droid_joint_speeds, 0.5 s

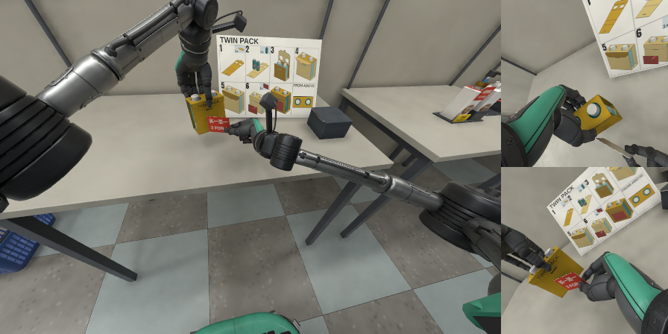R joints 68 50 -65 117 10 -49 146, 622 -49 92, 49 81 -33, 83 -55 -10, 0, tips 15 45 123, 16 55 124, 7 44 68, -10 40 60, -21 39 54. L joints 106 -2 -64 43 45 -94 58, 698 11 154, -13 -5 -99, -93 -35 14, 45, tips 16 -15 124, 21 -75 125, 4 -74 125, -12 -74 122, -28 -72 109. Torso joints 156. Base. Head -12 32. Camera 193 -18 376, 68 -17 -72, -19 -98 5

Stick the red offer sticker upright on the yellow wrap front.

[0.10, -0.10, -0.07, -0.20, 0.07, 0.16, -0.07, 1.00, 0.001, 0.002, -0.002, 0.002, -0.004, -0.002, 0.000, 0.001, -0.007, -0.001, 0.002, -0.005, -0.001, 0.002, -0.005, 0.00, 0.00, 0.00, 0.01, 0.00, -0.01, 0.00, 0.69, 0.000, 0.000, 0.000, 0.000, 0.000, 0.000, 0.000, 0.000, 0.000, 0.000, 0.000, 0.000, 0.000, 0.000, 0.000, -0.001, 0.000, 0.000, 0.000, 0.00, 0.00]
